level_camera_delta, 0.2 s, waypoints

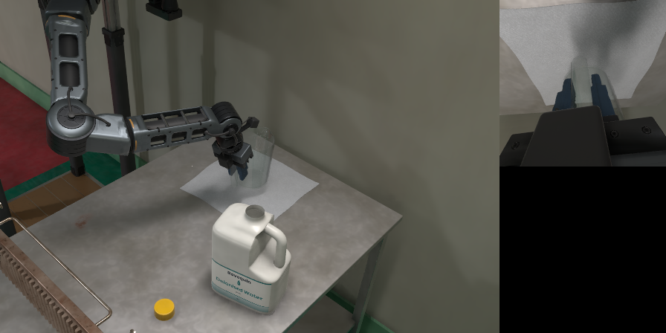R 15 926 1163, 18 94 28, -84 0 54, 26. Camera 1736, 3 61 79, 100 -5 0

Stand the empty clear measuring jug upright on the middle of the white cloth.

R501521508501500499474
